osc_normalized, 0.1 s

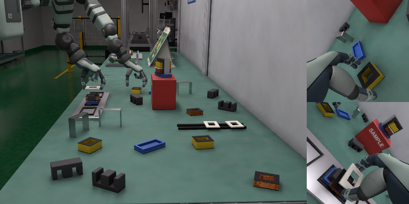R 400 26 79, 0 0 -100, 100 -1 0, 52, tips 13 7 105, 20 72 105, 5 72 105, -8 35 48. L 568 249 41, 0 0 -100, -99 16 0, 64, tips 13 0 104, 20 -77 105, 6 -77 105, -9 -34 56. Base. Camera 577 -1198 342, 5 96 -26, 100 -5 1

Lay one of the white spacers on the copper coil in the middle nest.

[0.001, 0.000, -0.020, -0.003, -0.010, -0.011, 0.08, 0.000, 0.000, 0.000, 0.000, 0.000, 0.000, 0.000, 0.000, 0.000, 0.000, 0.000, 0.000, 0.000, 0.000, 0.000, 0.000, 0.000, 0.000, -0.61, 0.000, 0.000, 0.000, 0.000, 0.000, 0.000, 0.000, 0.000, 0.000, 0.000, 0.000, 0.000, 0.000, 0.000, 0.000]
